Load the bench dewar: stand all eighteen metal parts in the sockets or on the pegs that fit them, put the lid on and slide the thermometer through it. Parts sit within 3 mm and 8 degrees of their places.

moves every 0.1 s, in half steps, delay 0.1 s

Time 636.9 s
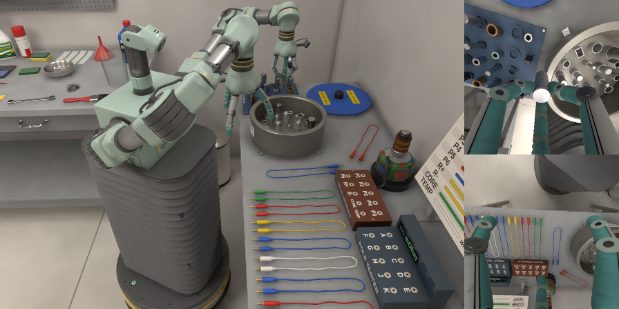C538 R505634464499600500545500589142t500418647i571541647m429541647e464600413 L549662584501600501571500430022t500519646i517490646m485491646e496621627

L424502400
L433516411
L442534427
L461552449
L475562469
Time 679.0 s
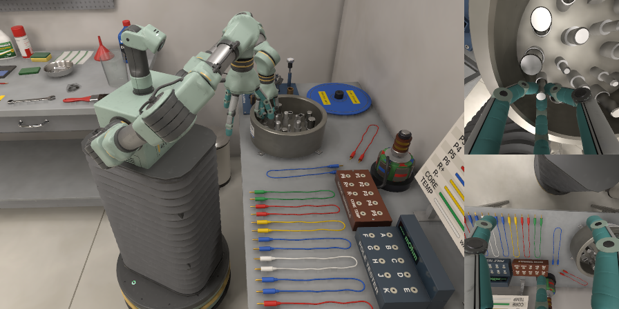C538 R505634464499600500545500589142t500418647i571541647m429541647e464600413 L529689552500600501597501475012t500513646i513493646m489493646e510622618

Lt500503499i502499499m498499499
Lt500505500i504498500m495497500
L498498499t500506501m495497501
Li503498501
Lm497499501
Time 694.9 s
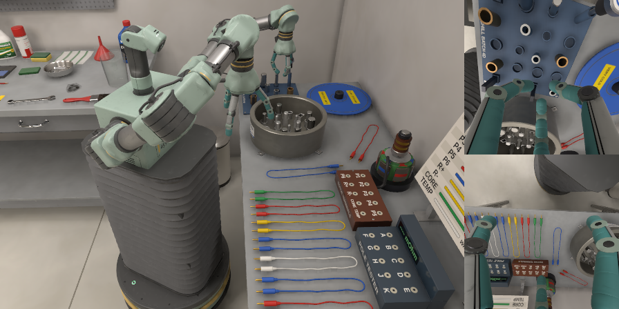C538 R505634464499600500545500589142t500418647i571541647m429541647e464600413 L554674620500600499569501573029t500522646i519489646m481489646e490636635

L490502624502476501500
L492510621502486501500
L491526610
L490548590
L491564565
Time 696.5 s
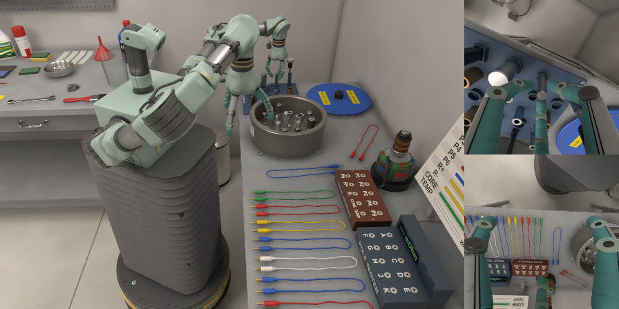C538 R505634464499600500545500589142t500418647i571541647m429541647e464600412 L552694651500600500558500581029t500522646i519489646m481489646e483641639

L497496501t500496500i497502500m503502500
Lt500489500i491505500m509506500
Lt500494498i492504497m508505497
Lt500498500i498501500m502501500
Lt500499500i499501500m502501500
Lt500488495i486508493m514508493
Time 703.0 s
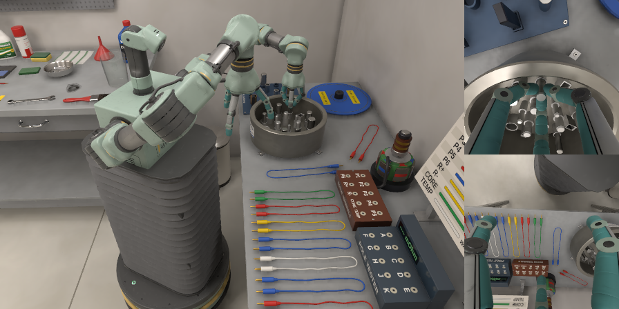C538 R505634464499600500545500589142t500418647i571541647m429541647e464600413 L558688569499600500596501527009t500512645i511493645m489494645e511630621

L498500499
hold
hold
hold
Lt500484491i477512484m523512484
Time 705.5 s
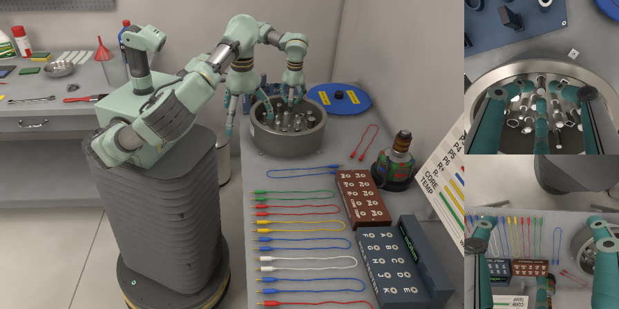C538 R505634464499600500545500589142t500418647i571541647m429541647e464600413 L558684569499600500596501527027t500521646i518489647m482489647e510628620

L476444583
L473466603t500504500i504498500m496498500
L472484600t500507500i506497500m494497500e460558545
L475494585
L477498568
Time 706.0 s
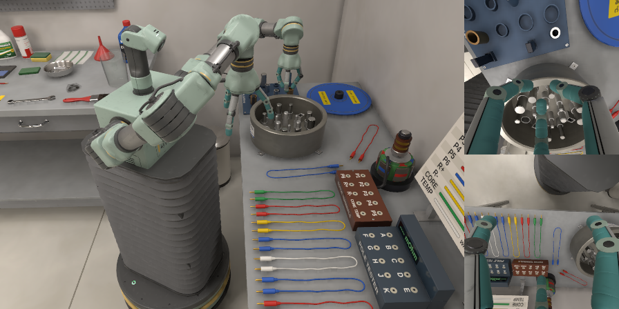C538 R505634464499600500545500589142t500418647i571541647m429541647e464600413 L554674584500600499596501527034t500525647i521488647m479488647e502633628

L480498561
L479498556
L481500553
L481500553
L479500550e461486518
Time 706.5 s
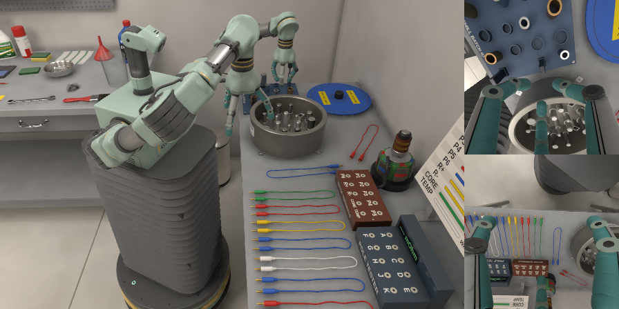C538 R505634464499600500546500589142t500418647i571541647m429541647e464600413 L551674596500600499596501527040t500528647i524486647m476486647e497642633

L481500553
L475498568
L471498591
L464496615501500498500
L460498626
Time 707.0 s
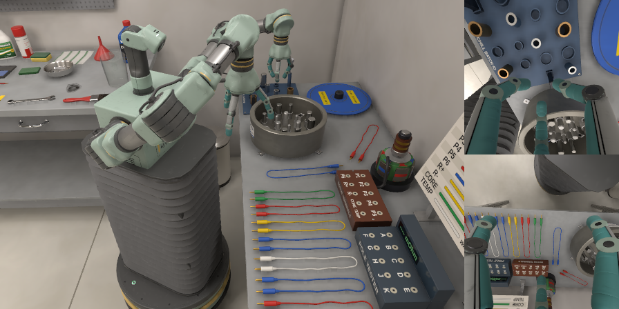C538 R505634464499600500545500589142t500418647i571541647m429541647e464600413 L547674608499600500596501527040t500528646i524486647m476486647e487637637

L461498628
L464498627
L466502628e450486507
L466506626
L468526610
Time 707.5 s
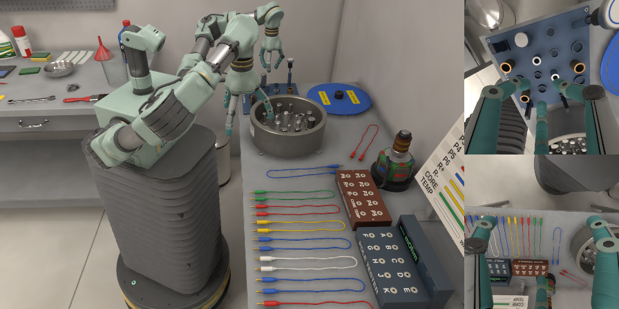C538 R505634464500600500545500589142t500418647i571541647m429541647e464600413 L541674631500600499596500527040t500528646i524486647m476486647e472631640

L473548590503500499500
L482566560
L489574534
L493568514
L495560502e499536508
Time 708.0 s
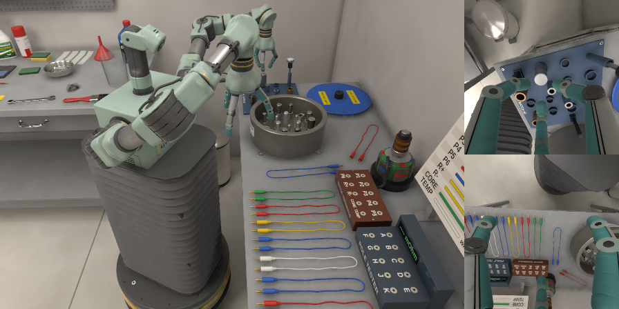C538 R505634464499600500545500589142t500418647i571541647m429541647e464600413 L536684651500600500596500527040t500528646i524486647m476486647e467634642

L496544499
L498532499
L498518499
hold
hold
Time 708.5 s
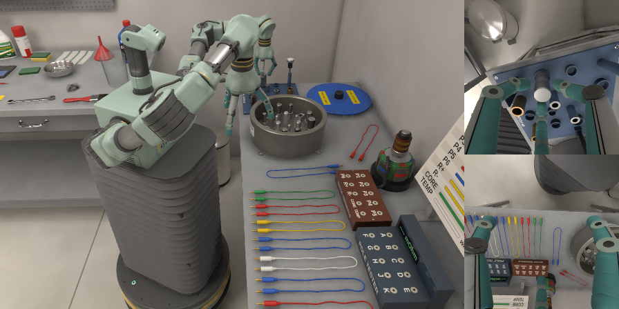C538 R505634464499600500545500589142t500418647i571541647m429541647e464600413 L536694651500600500596500527040t500528646i524486647m476486647e466640643

hold
L497496497
Lt500496500i496502500m504502500
L499498497t500492500i493504500m507504500
Lt500493498i491505497m509505497
Lt500498500i498501500m503502500
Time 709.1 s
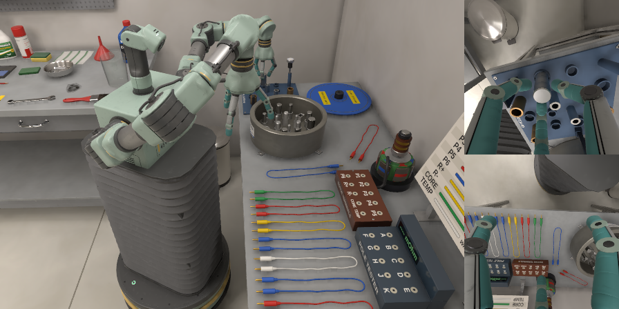C538 R505634464499600500545500589142t500418647i571541647m429541647e464600413 L536694651500600500596500527033t500524647i521488647m479488647e466640643

Lt500498500i497502499m503502499
Lt500488496i485509493m515509493
Lt500479490i474515484m526515484
Lt500479488i474515482m526515482
L496494499
L496486499i474515482m526515482
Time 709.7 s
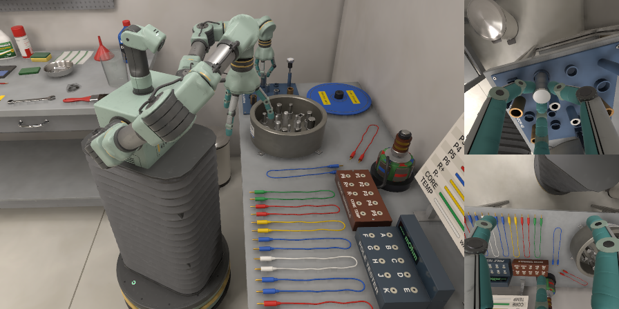C538 R505634464499600500545500589142t500418647i571541647m429541647e464600413 L536694651500600500596500527022t500519646i516490645m484491646e466640643

L497472497t500479488m527515481
L497454497t500478487i472517479m528516479
L497436497i471517479m529516479
L494416498
L493400495e510456489
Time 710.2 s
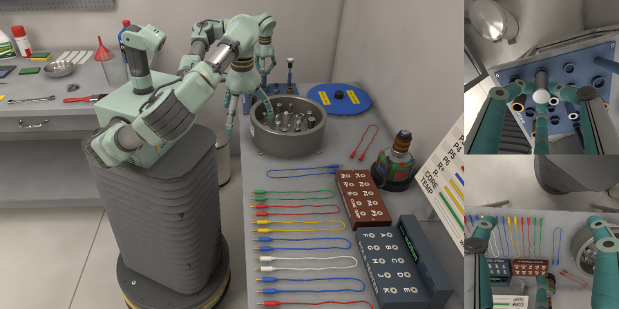C538 R505634464499600500545500589142t500418647i571541647m429541647e464600412 L536690651500600500596500527021t500518645i516490645m484491645e466637642

L492386488
L491382473
L490394445
L491414416
L491446392e507484494
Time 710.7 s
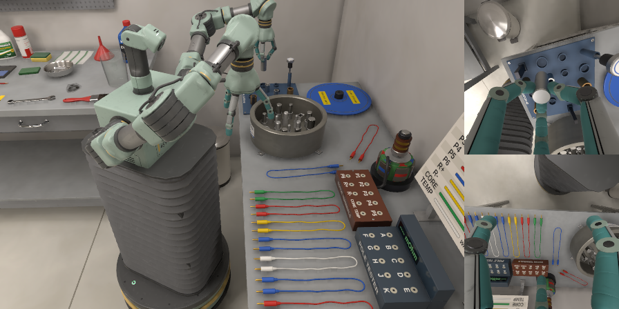C538 R505634464499600500545500589142t500418647i571541647m429541647e464600412 L535669648500600500596500527021t500518645i516490645m484491645e467627639

L489472381
L490488377
L491494373
L492496371
L491496369e555526497
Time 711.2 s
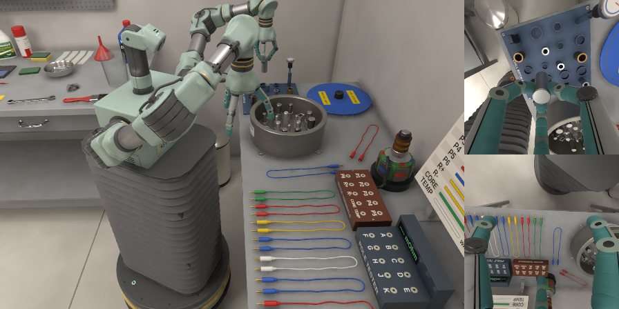C538 R505634464499600500545500589142t500418647i571541647m429541647e464600412 L534663625500600501596499527021t500518645i516490645m484491645e468625639

L491496369
L491496369
L490496371e578514480
L490496371e580504474
L488496370e574482468
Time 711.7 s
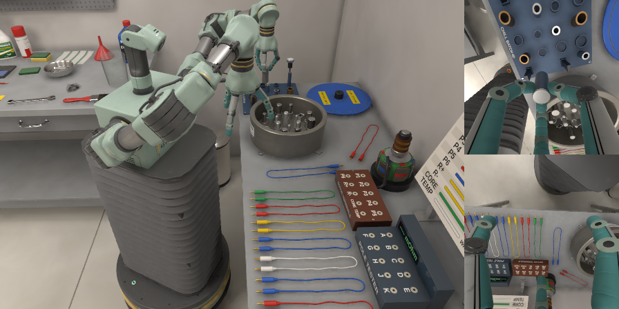C538 R505634464499600500545500589142t500418647i571541647m429541647e464600413 L533663599500600501596499527021t500518645i516490645m484491645e480630637

L486494369e564456460
L486494369e557436451
L489494368
L489494368
L491494369
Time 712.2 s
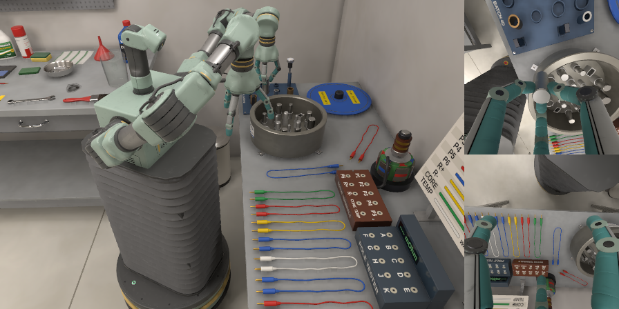C538 R505634464499600500545500589142t500418647i571541647m429541647e464600413 L531663576500600502596499527021t500518645i516490645m484491645e493621629

L490496371
L490500377
L491516390
L493536408
L494554434
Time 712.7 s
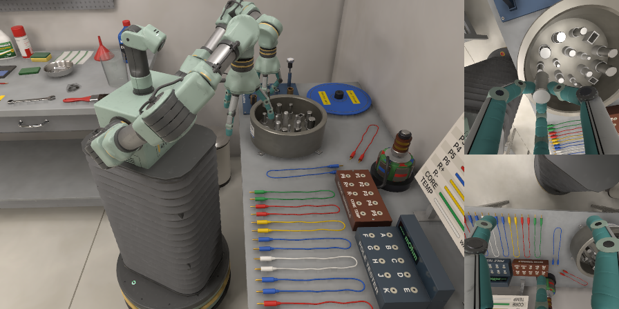C538 R505634464499600500546500589142t500418647i571541647m429541647e464600413 L530663549500600502596499527021t500518645i516490645m484491645e503607614

L494562457
L496560477
L497552490
L496538494
L497526497e515520499
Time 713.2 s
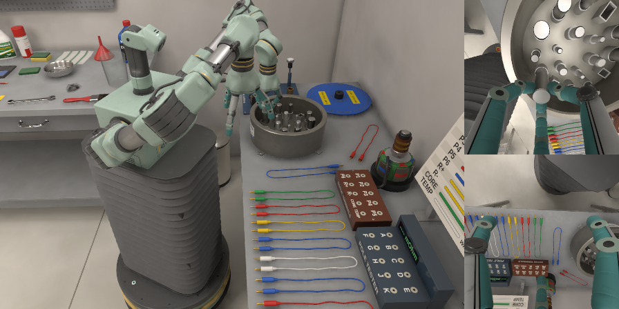C538 R505634464499600500545500589142t500418647i571541647m429541647e464600413 L530674540500600501596500527021t500518645i516490645m484491645e511607607

L496514499
hold
hold
Lt500479488i471518478
hold
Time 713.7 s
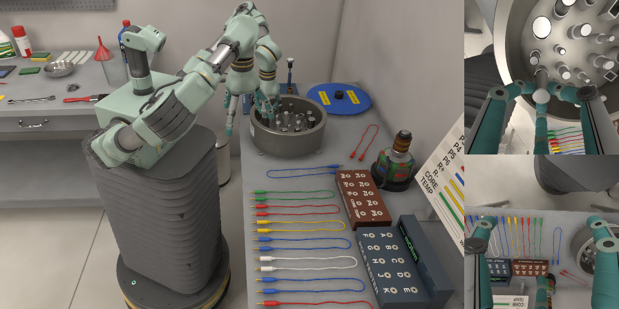C538 R505634464499600500545500589142t500418647i571541647m429541647e464600413 L529680540500600500596500527021t500518645i516490645m484491645e512610608

hold
L497496497499500502500
L499498497
L499500497497500503500
L497502497
L497504497
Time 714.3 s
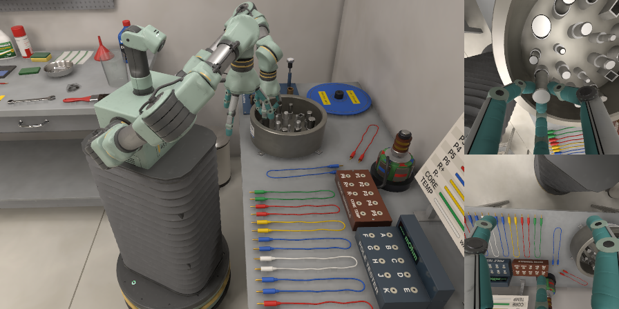C538 R505634464499600500545500589142t500418647i571541647m429541647e464600413 L530680540499600499596501527021t500518645i516490645m484491645e513610608

L497504497499500502500
L497504497
L498504499
L498506499
L498510499
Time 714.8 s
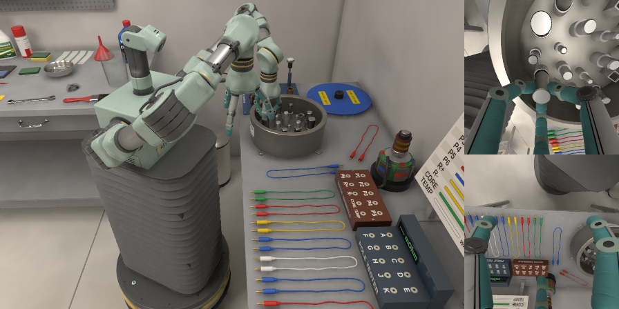C538 R505634464499600500545500589142t500418647i571541647m429541647e464600413 L530682540498600499596502527021t500518645i516490645m484491645e513611608

L496512499
L496516499
L496516499
L496516499
L496514499
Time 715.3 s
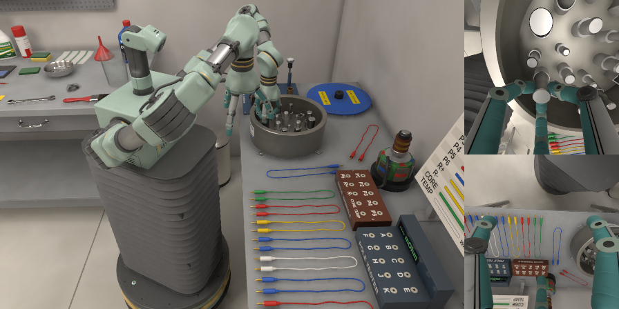C538 R505634464499600500545500589142t500418647i571541647m429541647e464600413 L530685540498600499596502527021t500518645i516490645m485491645e515612607

L496514499
L498510499
L498506499
hold
L496498499
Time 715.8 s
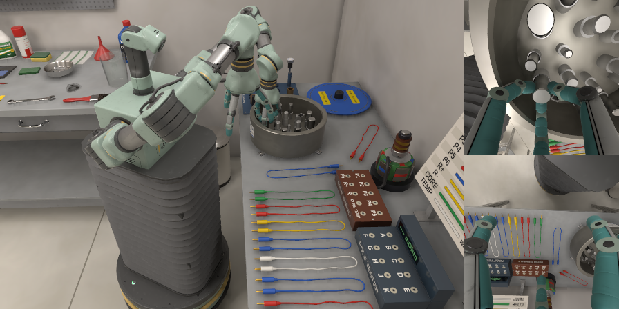C538 R505634464499600500545500589142t500418647i571541647m429541647e464600413 L530688540498600499596503527021t500518645i516490645m485491645e516614607

hold
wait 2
L498498499t500489495i484510491m516509491
Lt500499500i499500500m501500500
Lt500501500i501499500m499499500
Lt500502500i502499500m498499500
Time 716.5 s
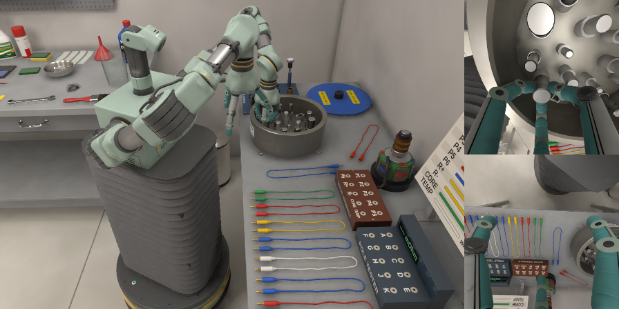C538 R505634464499600500545500589142t500418647i571541647m429541647e464600413 L529689540498600499596502527022t500519645i517490646m484491646e516614607

hold
hold
Lt500500499
Li499501499
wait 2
L496486499
L496474499
L496456500
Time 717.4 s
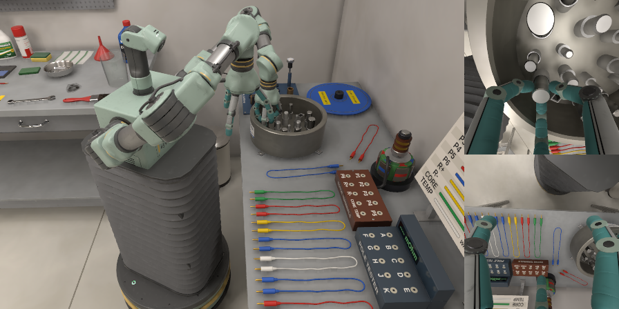C538 R505634464499600500545500589142t500418647i571541647m429541647e464600413 L529689540498600499596502527027t500521645i519489645m482489646e516614607

L496442505
L496430522
L497428544t500501501i501499501m498499500
L493442572500498500500t500502501i502499501e453524564
L489460598t500502501i502499501m498499500
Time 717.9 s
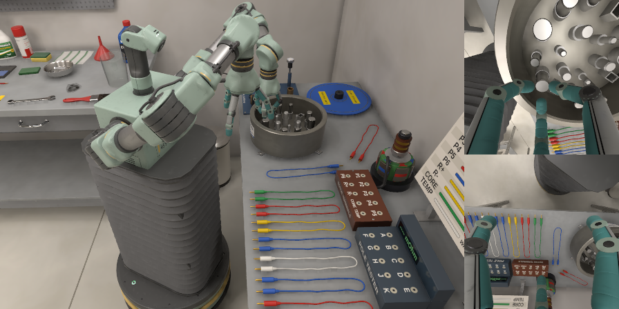C538 R505634464499600500545500589142t500418647i571541647m429541647e464600413 L529680541498600499596502527027t500521645i518489645m482489646e511611610

L488480615501496498500t500502501m498499501
L488494619503494499500t500499501i499501501m501501501
L488502602503492499500t500496499i494504498m506504498e462602569
L489502583t500499500i499501500m501501500
L492502567502494501500
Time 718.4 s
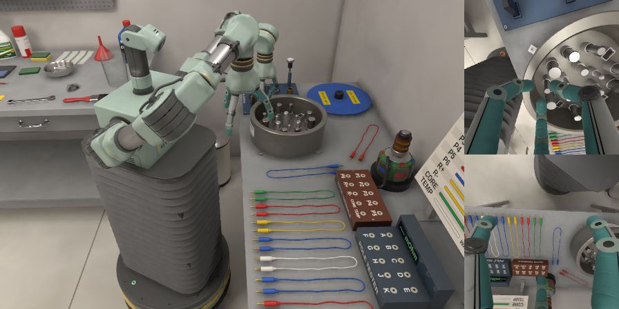C538 R505634465499600500545500589142t500418647i571541647m429541647e464600413 L528674563499600498595502530028t500522646i519489646m481489646e499626627

L492500561504494501500t500501501m498499501
L493500555
L493500548504496500500
L493498542503496499500
L492498540
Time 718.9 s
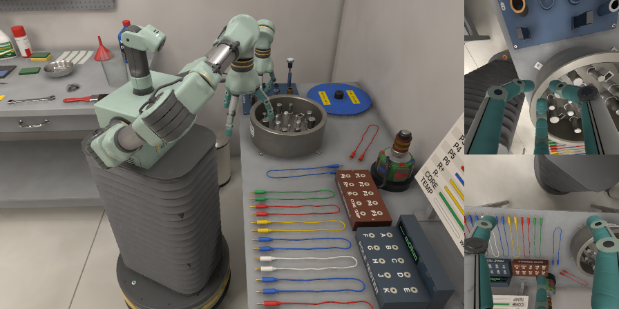C538 R505634464499600500546500589142t500418647i571541647m429541647e464600413 L527674574498600498594502533028t500522647i519489646m481489646e496641633

L492498540503496499500
L492500538502496501500
L492500540
L491498560500494500500
L488498589501490498500
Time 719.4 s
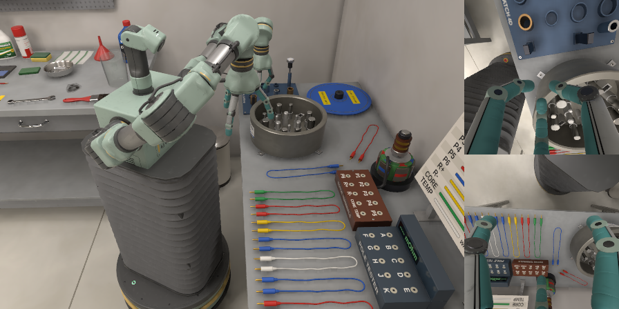C538 R505634464499600500545500589142t500418647i571541647m429541647e464600413 L526674583498600499593502536028t500522647i519489646m481489646e488639637

L488496613501488498500
L488496626501486498500
L487496627503488499500
L487496627503488499500
L487494627503488499500
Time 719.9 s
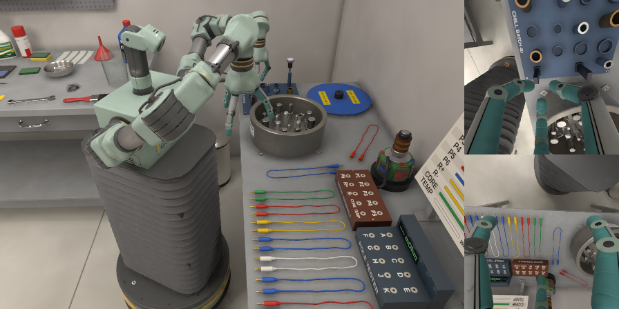C538 R505634464500600500545500589142t500418647i571541647m429541647e464600413 L524674604499600499591501542028t500522647i519489646m481489646e467631641

L489492628503488499500e441482499
L489494628503490499500
L488496630503492499500
L488504626503494499500
L485514620
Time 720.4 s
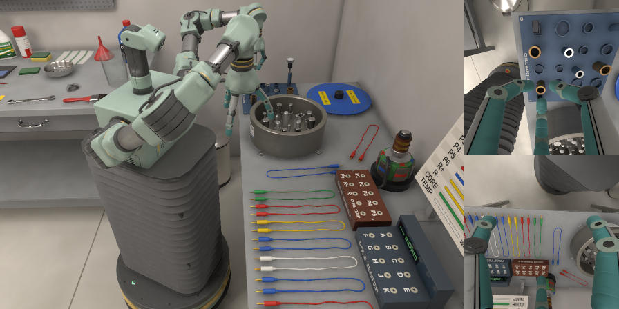C538 R505634464499600500546500589142t500418647i571541647m429541647e464600413 L523674627499600499587501548028t500522647i519489646m481489646e454627640

L486534601
L485554580
L490568552e495542513
L492572527
L497566509
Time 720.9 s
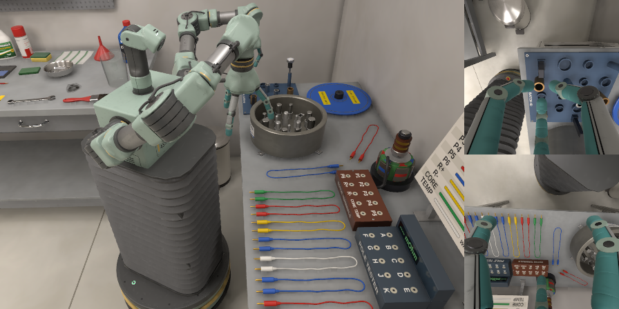C538 R505634464499600500545500589142t500418647i571541647m429541647e464600413 L520681649500600500586500550028t500522647i519489646m481489646e450628641

L497554501
L499542497
L499530497
L498518499
hold
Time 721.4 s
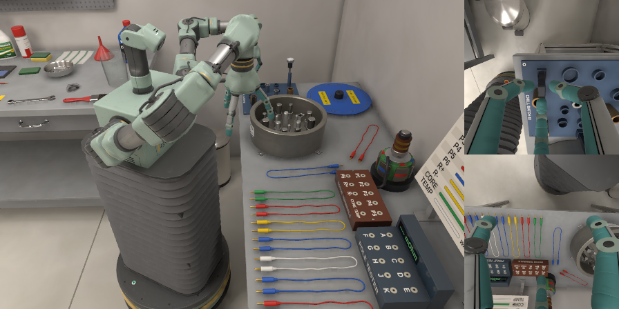C538 R505634464499600500545500589142t500418647i571541647m429541647e464600412 L520693650500600500586500550028t500522647i519489646m481489646e450635643

hold
hold
hold
L497498501t500496500i497502500m503502500
Lt500491500i493504500m507504500
Lt500493497i491505496m509505496
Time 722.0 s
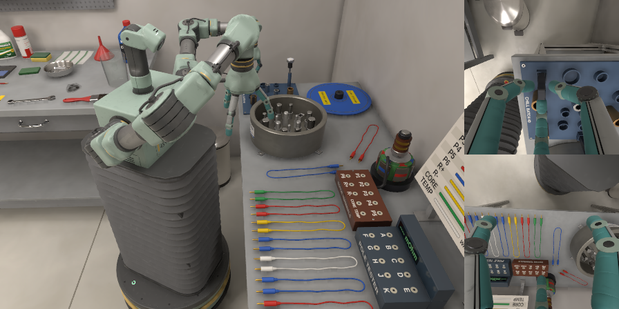C538 R505634464499600500545500589142t500418647i571541647m429541647e464600412 L520694651500600500586500550024t500520647i518490647m483490647e450636643

Lt500497500i498501500m502501500
L498496499t500501501m501500501
Lt500491496i490506495m510506495
Lt500481489i477513484m523513484
Lt500475484i470517476m529517476
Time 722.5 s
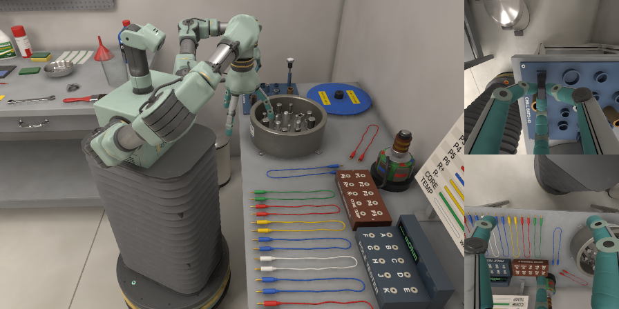C538 R505634464499600500545500589142t500418647i571541647m429541647e464600412 L520694651500600500586500550010t500513645i511493645m490494645e450636643

L498494499t500477486i474518479m523513482
L496486499i478521480m517509487
L496474499t500484491i484517486m514508489
L496458499t500484490i483517484m516508487
L496442499t500506504i508503504m492495506
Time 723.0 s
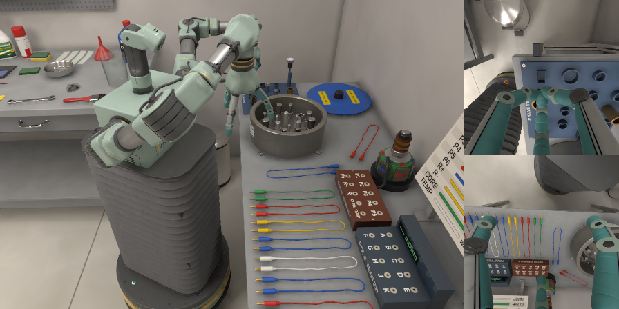C538 R505634464499600500545500589142t500418647i571541647m429541647e464600412 L520692651500600500586500550000t500507643i501491642m499500640e450635643

L498420499t500497499i496510497m504501499e508464490
L498400499t500504503i507503504m492494506
L503386491t500497498i497507497m501499500
L510380478t500488494i486512489m511505493
L524396451500506500500t500499500i498503499m500499501
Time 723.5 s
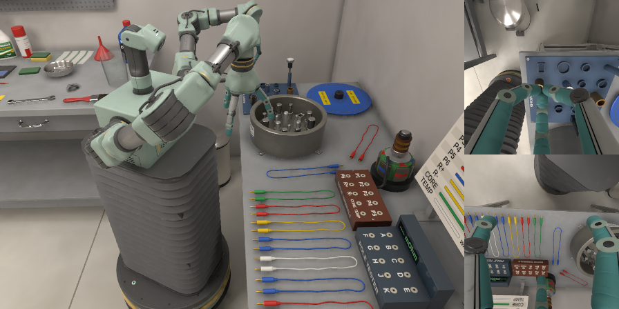C538 R505634464499600500545500589142t500418647i571541647m429541647e464600413 L520675650500600501586500550000t500509645i507495645m495498643e451627640

L536418426498512499500t500495498i492505495m506502497
L546448404498520499500t500490494i485508490m513506492e553480490
L551472391498526499500t500502502i503498502m496496503
L554488388500532500500t500503502i503498502
L554494388500536500500
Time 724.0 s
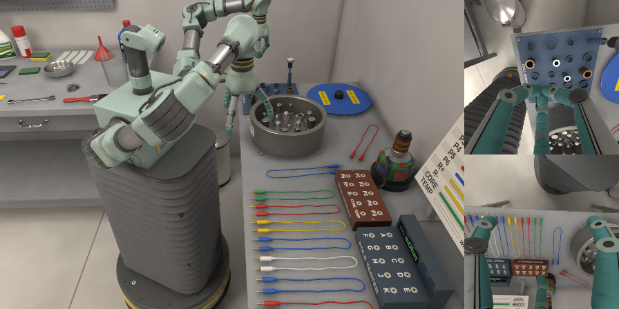C538 R505634464499600500545500589142t500418647i571541647m429541647e464600413 L529662635500600500591500541001t500510646i508496646m494497645e459618637

L556496389500538500500
L557498387498540499500
L557500385498540499500e593512485
L557502385498540499500
L557500387498540499500
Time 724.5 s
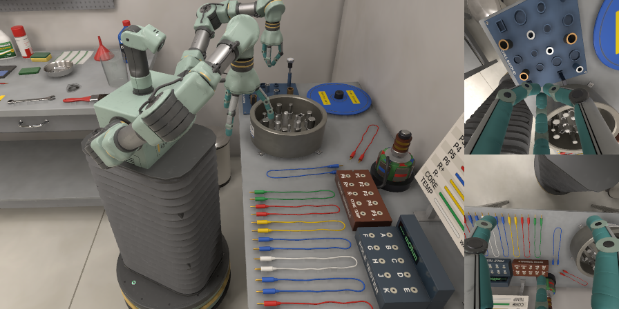C538 R505634464499600500546500589142t500418647i571541647m429541647e464600413 L541662612500600501599500515006t500511647i509495646m491495647e474618635

L557500387498540499500
L557498387498538499500
L556500384499536497500
L556498384499534497500
L556498384499530497500
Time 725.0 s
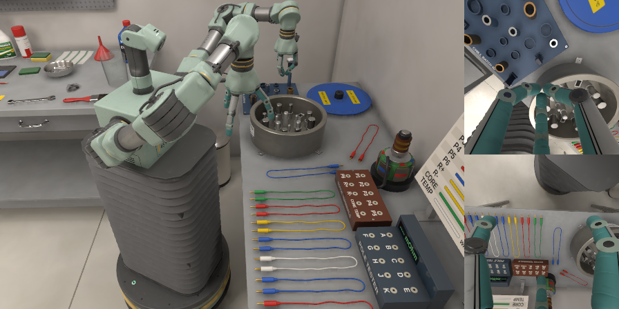C538 R505634464499600500545500589142t500418647i571541647m429541647e464600413 L552663592499600501600501491006t500511647i509495646m491495647e492616627

L556498384498524499500
L555504386498516499500
L550518399
L544536416
L532554442e550520463
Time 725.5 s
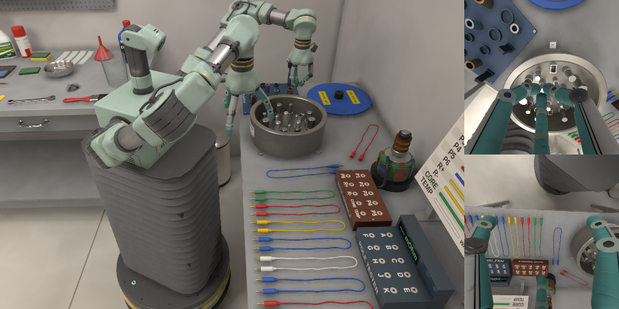C538 R505634464499600500545500589142t500418647i571541647m429541647e464600413 L564665568499600501597501475006t500511647i509495646m491495647e507609612

L519562465
L508560484
L502552494
L499538497
L496526499
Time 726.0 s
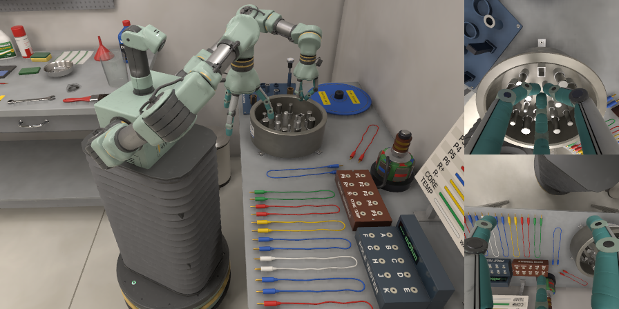C538 R505634464499600500545500589142t500418647i571541647m429541647e464600413 L568676562500600500597501475006t500511647i509495646m491495647e514613608

L498514499
hold
hold
hold
L496496499
hold
